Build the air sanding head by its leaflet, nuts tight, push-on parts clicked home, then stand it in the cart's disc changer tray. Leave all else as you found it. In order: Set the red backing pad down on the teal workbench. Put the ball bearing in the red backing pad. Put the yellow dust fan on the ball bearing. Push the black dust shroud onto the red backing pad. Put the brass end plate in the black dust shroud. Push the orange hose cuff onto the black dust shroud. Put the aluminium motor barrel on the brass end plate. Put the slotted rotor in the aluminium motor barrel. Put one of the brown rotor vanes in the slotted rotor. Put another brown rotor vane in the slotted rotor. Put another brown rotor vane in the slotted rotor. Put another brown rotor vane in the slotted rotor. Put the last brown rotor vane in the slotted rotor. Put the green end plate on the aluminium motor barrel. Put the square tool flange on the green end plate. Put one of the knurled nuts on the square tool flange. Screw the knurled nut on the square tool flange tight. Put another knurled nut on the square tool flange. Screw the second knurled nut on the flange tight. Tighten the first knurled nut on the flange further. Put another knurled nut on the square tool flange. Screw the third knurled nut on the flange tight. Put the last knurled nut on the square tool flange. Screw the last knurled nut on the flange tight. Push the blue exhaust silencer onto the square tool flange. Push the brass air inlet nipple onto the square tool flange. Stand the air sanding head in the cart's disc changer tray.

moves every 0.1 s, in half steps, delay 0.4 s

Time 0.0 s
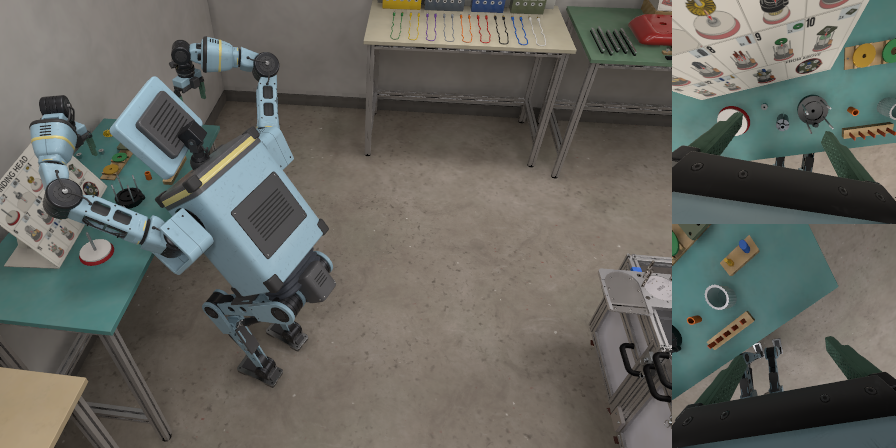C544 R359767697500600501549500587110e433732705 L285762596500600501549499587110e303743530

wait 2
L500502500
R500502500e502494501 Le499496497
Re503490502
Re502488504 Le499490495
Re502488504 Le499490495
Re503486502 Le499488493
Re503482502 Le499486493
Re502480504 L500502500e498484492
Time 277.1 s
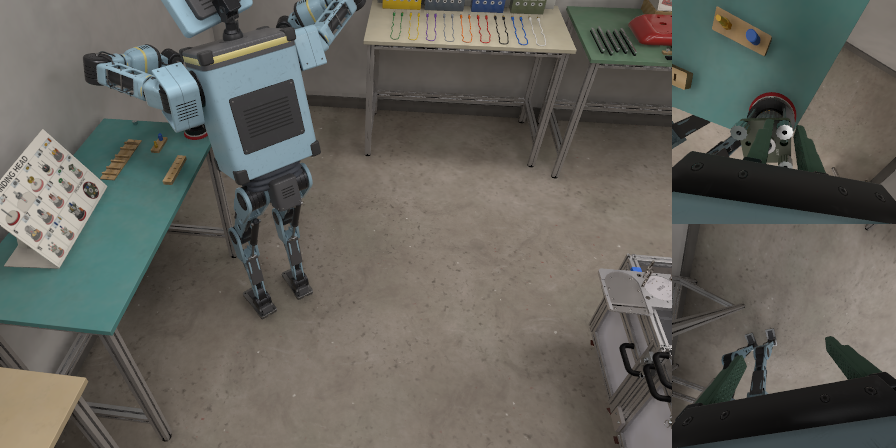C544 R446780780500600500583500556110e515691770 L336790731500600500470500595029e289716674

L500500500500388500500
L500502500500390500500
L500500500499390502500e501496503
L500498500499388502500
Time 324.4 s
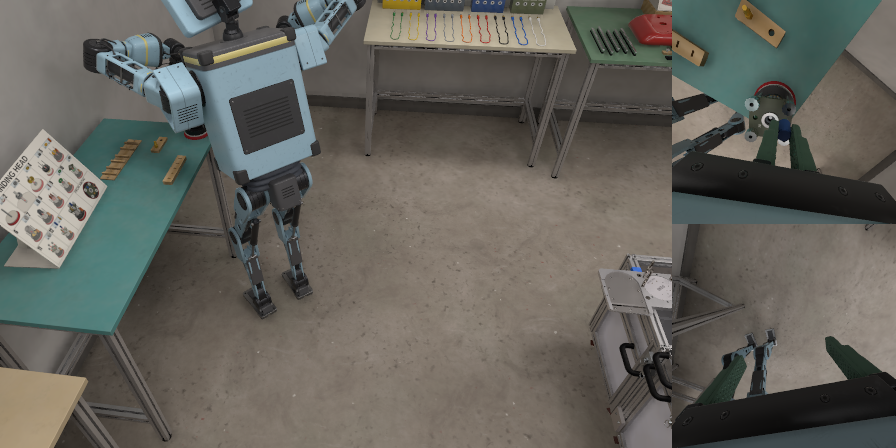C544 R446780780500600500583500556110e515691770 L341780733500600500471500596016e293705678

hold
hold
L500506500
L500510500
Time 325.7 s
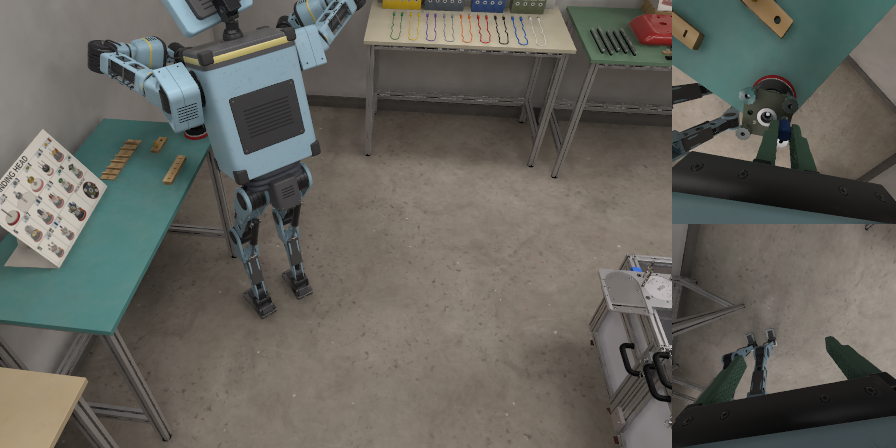C544 R446780780500600500583500556110e515691770 L343786734500600500467500594016e294708680

L500508500
hold
hold
hold
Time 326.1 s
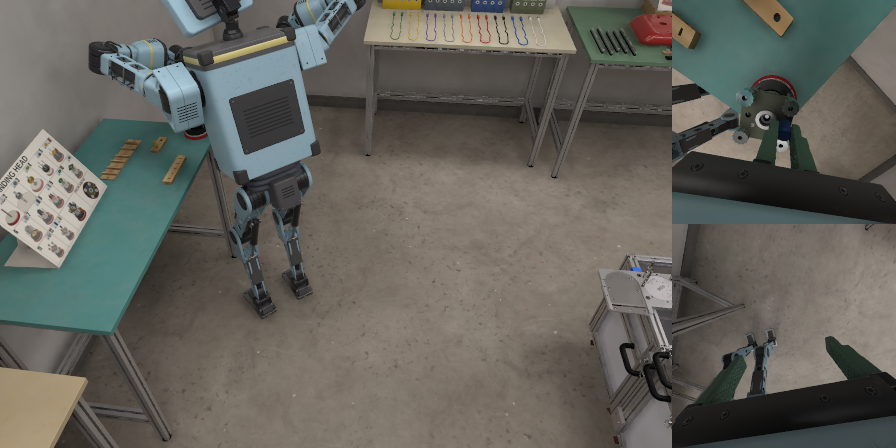C544 R446780780500600500583500556110e515691770 L343788734500600500466500594016e294709680

L500502500
L500508500
L500510500
L500514500
L500518500
L500520500
L501520498
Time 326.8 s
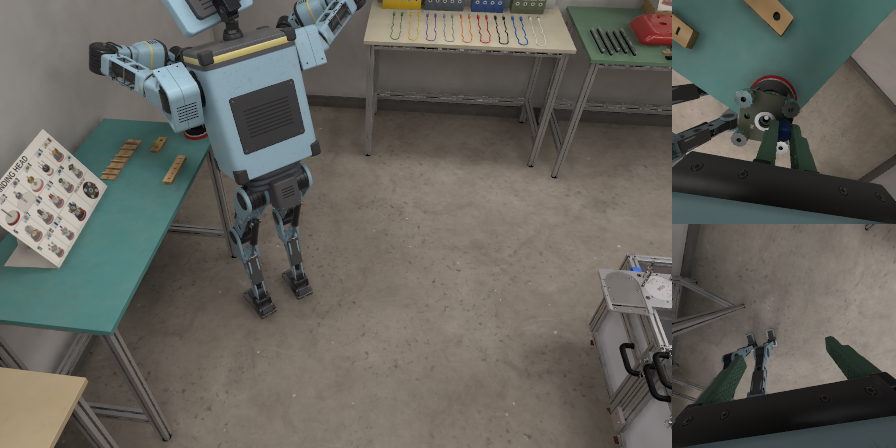C544 R446780780500600500583500556110e515691770 L343789734500600500466500594016e294710680

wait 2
L501508498
L501498498500498500510
L501496498
L500496500500500500500
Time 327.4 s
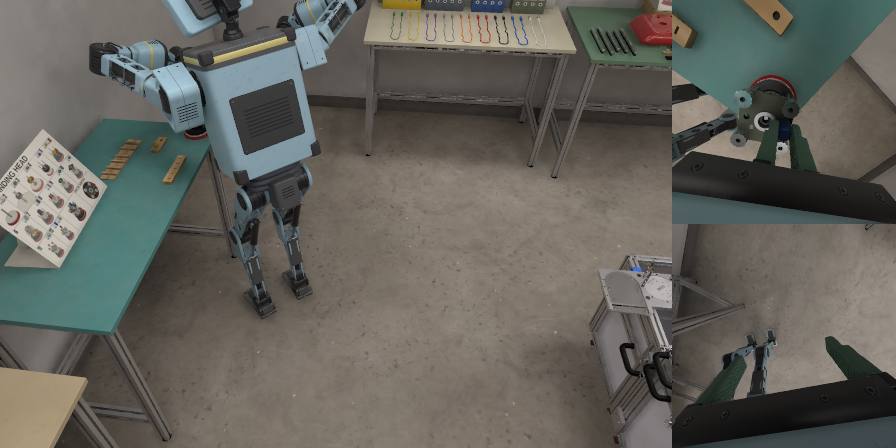C544 R446780780500600500583500556110e515691770 L343789734500600501466499594016e294710681

hold
L500496500
L498478499e502480497
L494458494
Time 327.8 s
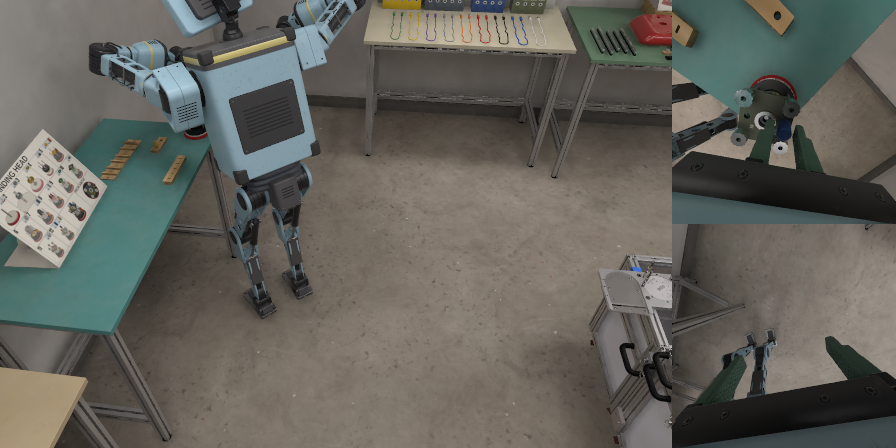C544 R446780780500600500583500555110e515691770 L343789734500600501466499594026e294710680

L477454475500504500500
L456464452500506500500
L436486434498508499500
L428506424498510499500
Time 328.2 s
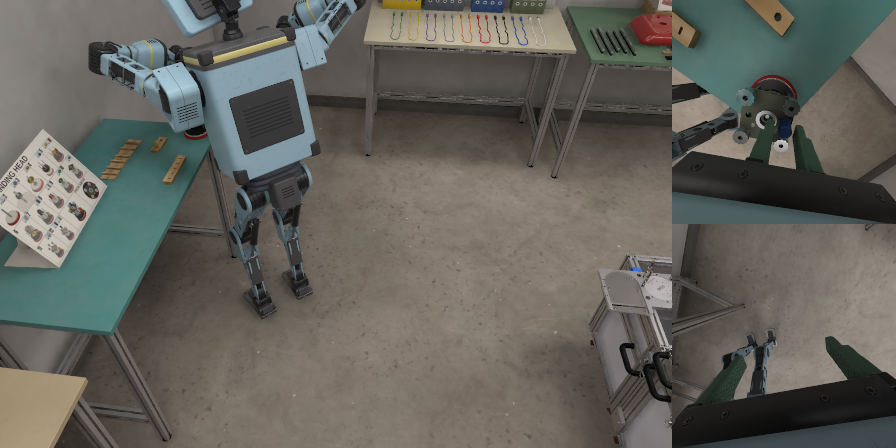C544 R446780780500600500583500555110e515691770 L343786734500600500466499594026e293706679

L430528425500510500500e468520403
L435544428500508500500e475524407
L441560434499508502500
L443570438497508501500
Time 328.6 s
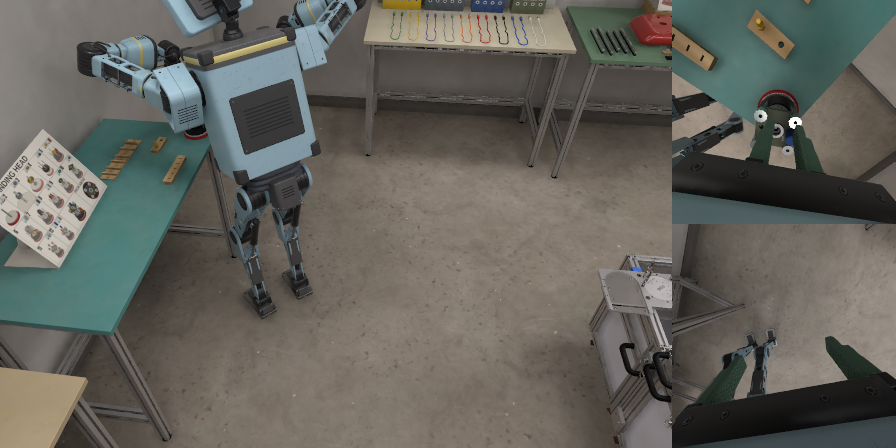C544 R446780780500600500583500556110e515691770 L332780722500600500471500596026e286706661

L448570445500506500500
L453564450500506500500
L463552460
L473538471500504500500
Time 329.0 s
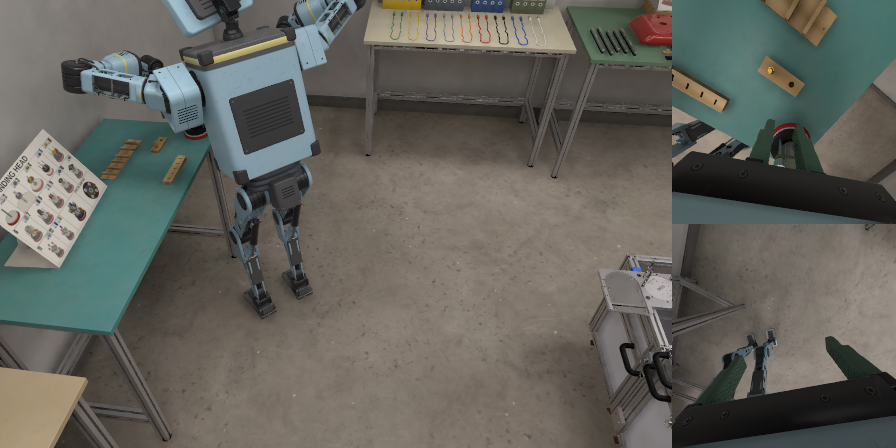C544 R446780780500600500583500555110e515691770 L319790707500600500477500597026e282713643

L486520485
L494506494
hold
hold
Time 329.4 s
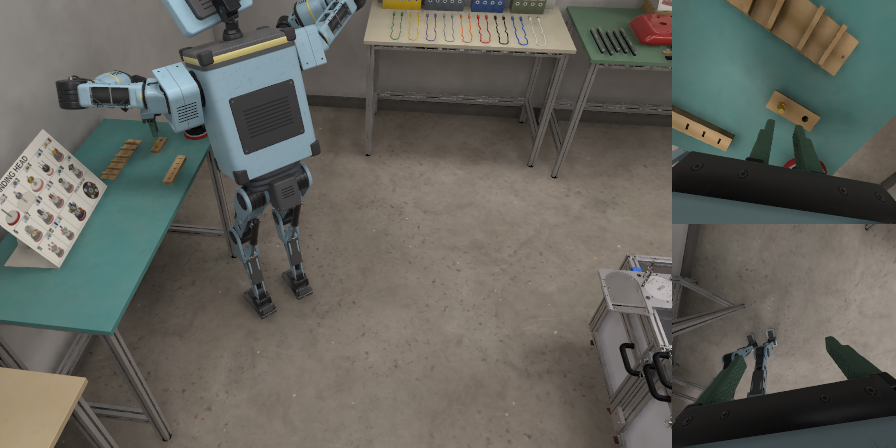C544 R446780780500600500583500556110e515691770 L310803697500600500481500598026e281719632

L501518503
L501534505499500502500e499520518
L502538504
L501532503
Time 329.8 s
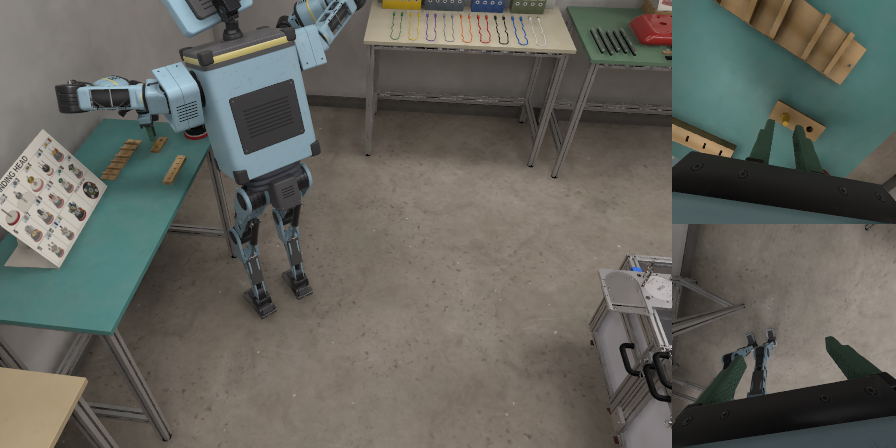C544 R446780780500600500583500556110e515691770 L309805696500600500482500598026e281720631

L500520500
hold
hold
L500500500500500500474
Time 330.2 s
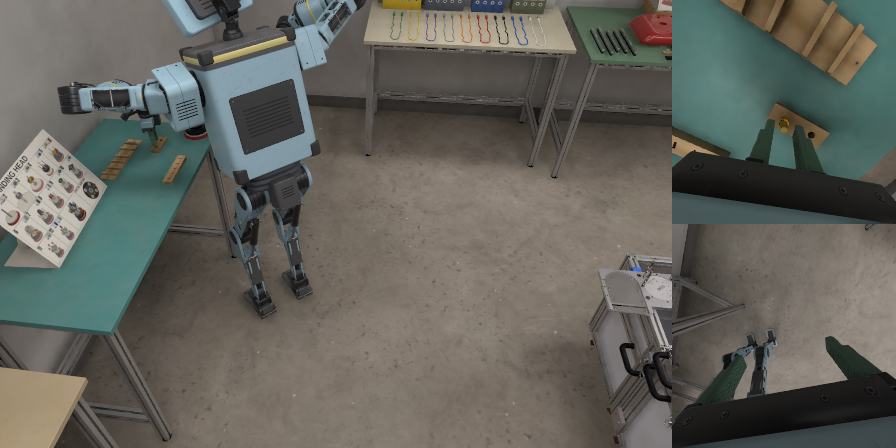C544 R446780780500600500583500556110e515691770 L309812697499600500482500598026e281723634

hold
hold
hold
hold
